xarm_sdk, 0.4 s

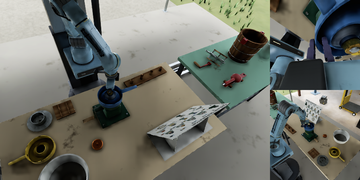R 479 49 206, 0 0 -100, 85 -52 0, 18. Base. Camera 1032 -191 973, -48 36 -80, 50 86 9
arm.set_servo_cartesian([479.1, 48.9, 206.4, 179.8, 0.1, 58.5])
arm.set_gripper_position(212)
base.move(0.0, 0.0, 0.0)

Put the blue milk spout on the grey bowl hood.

arm.set_servo_cartesian([479.2, 48.8, 211.5, 179.7, 0.1, 58.5])
arm.set_gripper_position(142)
